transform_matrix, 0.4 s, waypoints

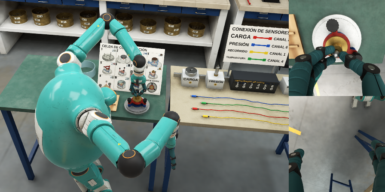R 296 -383 163, 0 0 -100, 0 100 0, 126, tips 0 -75 146, 12 74 147, -12 74 147. L 378 119 110, -1 1 -100, 82 -57 -1, 6, tips 0 12 146, 12 -12 147, -12 -10 147. Base. Camera -189 -1078 1260, 34 67 -66, 91 -42 4
right matrix: -1.000 -0.002 -0.004 0.296 -0.002 1.000 0.001 -0.383 0.004 0.001 -1.000 0.163; gripper: 0.126; thumb: 0.000 -0.075 0.146; index: 0.012 0.074 0.147; middle: -0.012 0.074 0.147
left matrix: 0.570 0.822 -0.011 0.378 0.822 -0.570 0.008 0.119 0.000 -0.014 -1.000 0.110; gripper: 0.006; thumb: 0.000 0.012 0.146; index: 0.012 -0.012 0.147; middle: -0.012 -0.010 0.147
base: 0.000 0.000 0.000

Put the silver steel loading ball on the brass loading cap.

right matrix: -1.000 -0.002 -0.004 0.297 -0.002 1.000 0.001 -0.383 0.004 0.001 -1.000 0.164
left matrix: 0.570 0.821 -0.011 0.378 0.822 -0.570 0.008 0.119 0.000 -0.014 -1.000 0.108; gripper: 0.000; thumb: 0.000 0.007 0.144; index: 0.012 -0.006 0.145; middle: -0.012 -0.008 0.147
base: 0.001 0.000 0.000
